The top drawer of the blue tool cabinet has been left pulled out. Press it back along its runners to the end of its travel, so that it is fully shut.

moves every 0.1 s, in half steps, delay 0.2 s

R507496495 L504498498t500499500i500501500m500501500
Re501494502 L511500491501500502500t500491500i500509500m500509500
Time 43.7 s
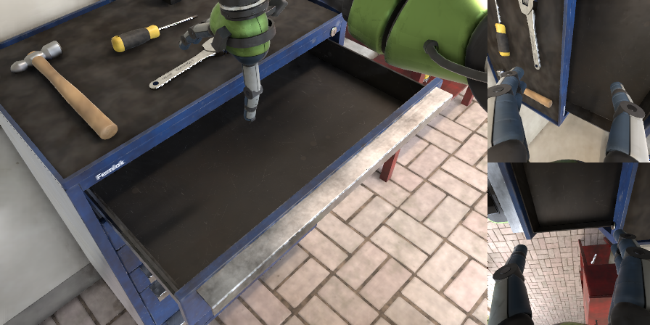C548 R563595435500600500432500573126t500425646i512574647m488574647e614509396 L488595385467588535560548436126t500575645i512426647m488426647e555538313

Re501496502 L524506476504500505500t500488500i500512500m500512500
Re502500499 L545512454508500508500t500489500i500511500m500511500
L568516431511500510500t500489500i500511500m500511500
L586520412515500513500t500489500i500511500m500511500
L600522399515500515500t500489500i500511500m500511500
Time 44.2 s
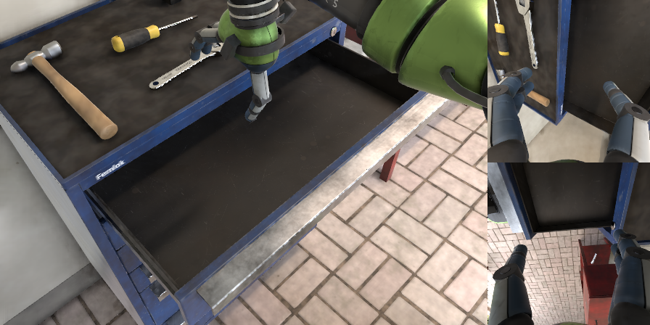C548 R562596435500600500432500573126t500425646i512574647m488574647e613509396 L493597380465586538558551437104t500561646i512440647m488440647e562546306

L606524394515500513500t500489500i500511500m500511500
L607524392515500513500t500489500i500511500m500511500
L607528392514500511500t500489500i500511500m500511500
L607530392514500511500t500489500i500511500m500511500
L607536392512500512500t500489500i500512500m500512500
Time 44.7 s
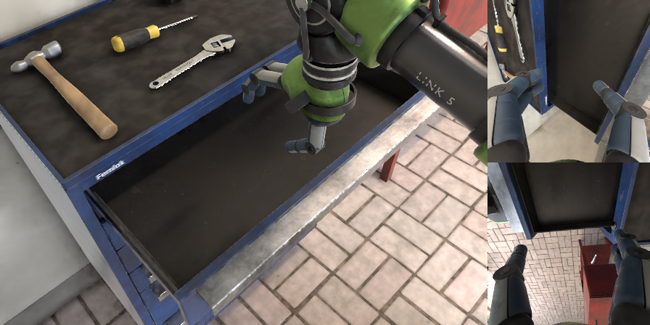C548 R563595435500600500432500573126t500425646i512574647m488574647e613507396 L512601361458578546553562443069t500544646i512457647m488457647e584560282

L606542394512500512500t500488500i500512500m500512500
R507496495e505510496 L603552396512500512500t500488500i500512500m500512500
Re505512496 L601564401512500512500t500487500i500513500m500513500
L587578414511500510500t500487500i500513500m500513500
L571590432511500510500t500487500i500513500m500513500
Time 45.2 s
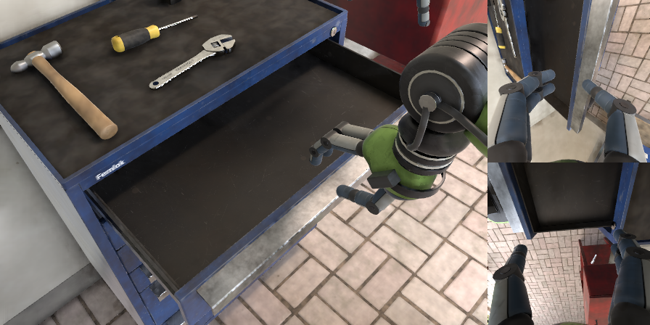C548 R563595435500600500432500573126t500425646i512574647m488574647e613508396 L531610342452571551548571448034t500526646i512475647m488475647e607562257

L545596458510500509500t500494498i500505499m500505499
L521596484t500485494i500512496m500512496
L503582503506500504500t500495498i500504498m500504498
L492564512t500487495i500510496m500510496
L492542512t500506503i500497502m500497502
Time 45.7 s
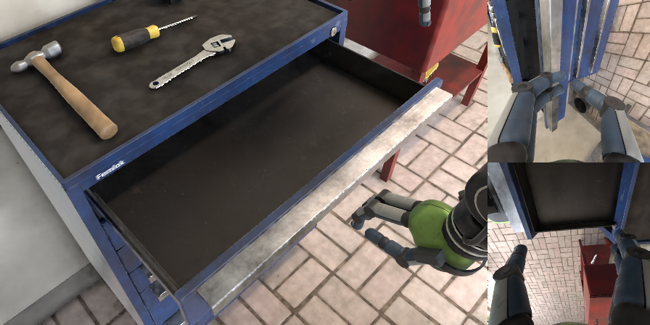C548 R563595434500600500432500573126t500425646i512574647m488574647e613508396 L540627334448565555544576452001t500508642i512490645m488490645e615559247

L494524507t500497499i500503499m500503499
L499510503t500507503i500495502m500495502
Li500497502m500497502
Lt500505503i500497502m500497502
hold
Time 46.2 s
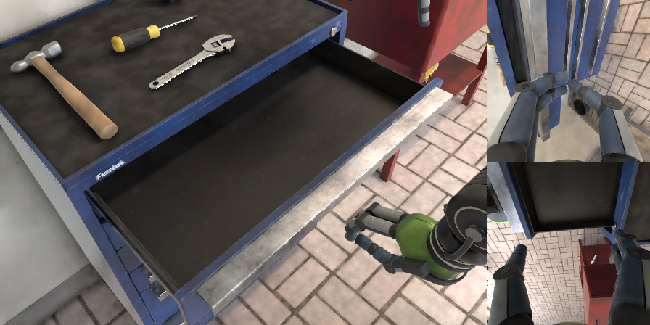C548 R563595435500600500432500573126t500425646i512574647m488574647e613508396 L539633336448564556544577453004t500510644i512489646m488489646e613560249

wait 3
L504498498
hold
hold
L502498499
hold
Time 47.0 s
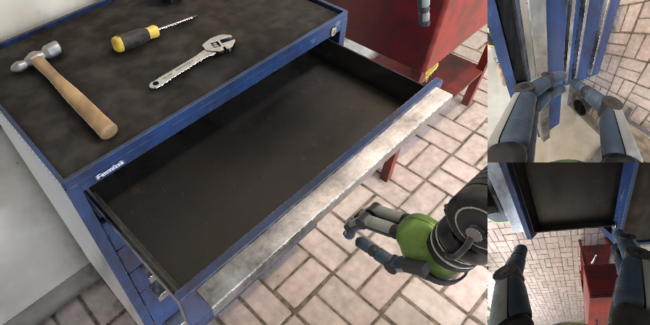C548 R563595434500600500432500573126t500425646i512574647m488574647e613508396 L539633336448564556544576453007t500513646i512488647m488488647e614560249

hold
L490498511t500494500i500505500m500505500
L475498522
L460498537t500494500i500505500m500505500
L451498548t500498499i500501500m500501500
L440496561t500491496i500506498m500506498
L433498571t500482490i500514493m500514493
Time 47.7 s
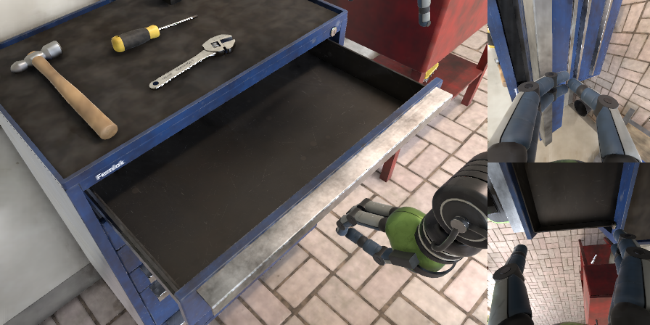C548 R563595434500600500432500573126t500425646i512574647m488574647e613508396 L534633340448564556544577453000t500506646i512493647m488493647e610561253

L424498581t500475484i500521489m500521489
L416496592t500475483i500519489m500519489
L413498595
L411498596t500478485
L413498595i500516491
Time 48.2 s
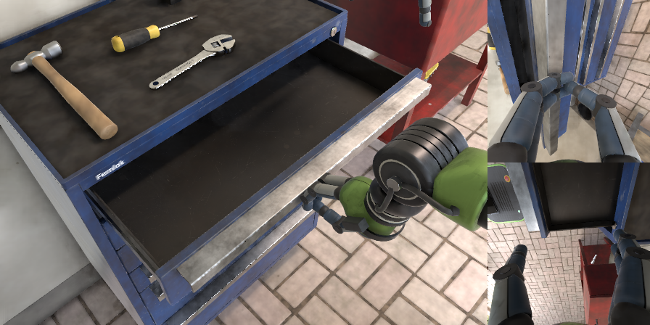C548 R563595434500600500432500573126t500425646i512574647m488574647e613508396 L520632355448564556544577453000t500499642i512500644m488500644e597563268

L413496595m500516491
L413496595
L415496594
L418496591
L423496584
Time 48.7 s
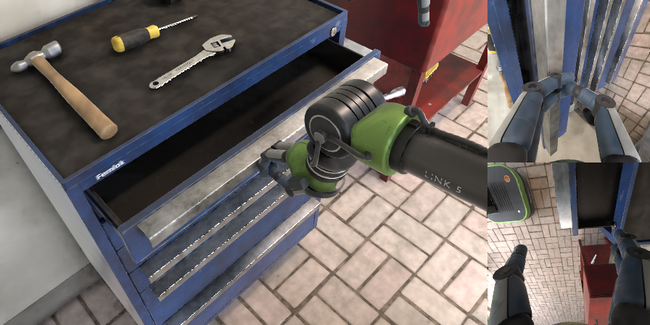C548 R563595435500600500432500573126t500425646i512574647m488574647e613508396 L503633373448564556544577453000t500499642i512500644m488500644e580559287

L434496573
L445496559
L457496547
L469496533
L481496521
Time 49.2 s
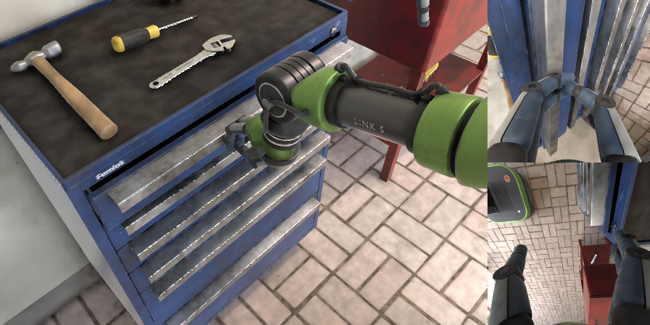C548 R563595435500600500432500573126t500425646i512574647m488574647e613508396 L491633387448564556544577453000t500499642i512500644m488500644e565548304

hold
hold
hold
hold
hold
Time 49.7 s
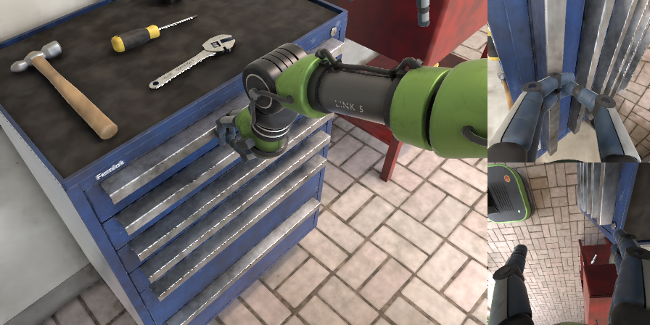C548 R563595435500600500432500573126t500425646i512574647m488574647e613509396 L488633389448564556544577453000t500499642i512500644m488500644e561545308

L524496474t500481487i500515491m500515491
L549494448t500499501i500496502m500497502
L579490415t500536510i500457509m500457509
L596482396t500564507i500434504m500434504
L604472389t500564502i500444501m500444501
L602466390t500544494i500461493m500461493
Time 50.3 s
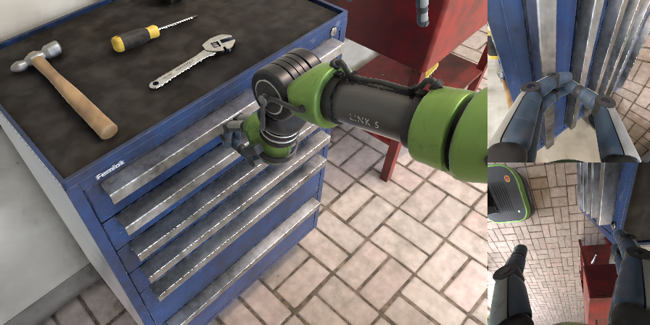C548 R562596435500600500432501573126t500425646i512574647m488574647e613508396 L495632382448565556544576453021t500516649i512478651m488478652e573554295

L591462403t500522494
L575464421i500490497m500490497
L549474448
L528484470
hold
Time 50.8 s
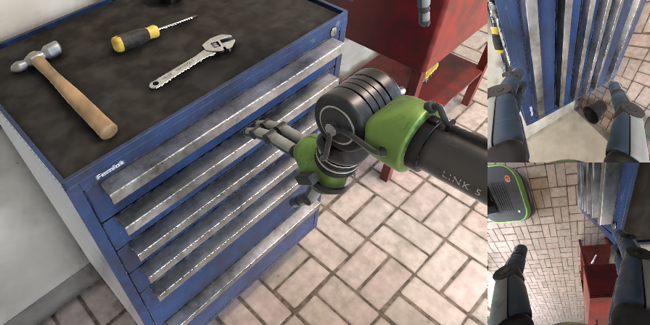C548 R563595434500600500432500573126t500425646i512574647m488574647e613508396 L512626364448564556544576453126t500574646i512427647m488427647e590562276

hold
hold
hold
hold
hold
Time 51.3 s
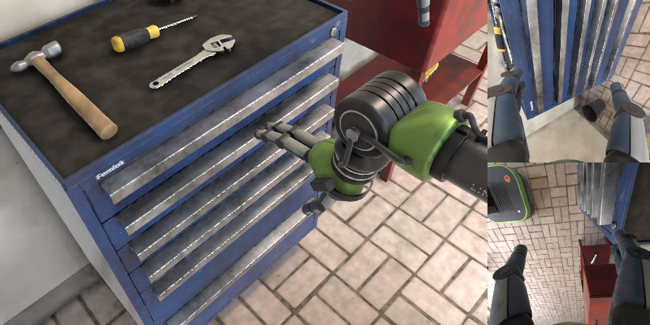C548 R563595435500600500432500573126t500425646i512574647m488574647e613508396 L514625362448564556544576453126t500575645i512426647m488426647e592562274

hold
hold
hold
hold
hold
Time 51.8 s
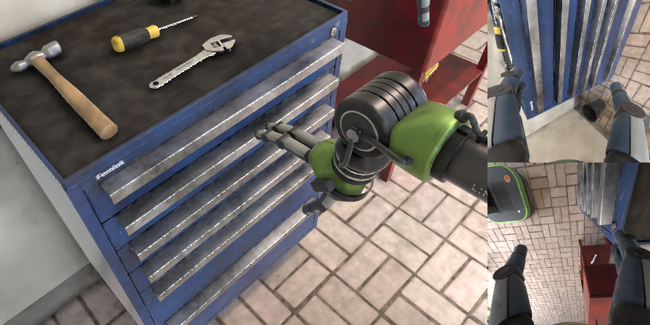C548 R563595435500600500432500573126t500425646i512574647m488574647e613508396 L514625361448564556544576453126t500575645i512426647m488426647e592562274

hold
hold
hold
hold
hold
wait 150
done
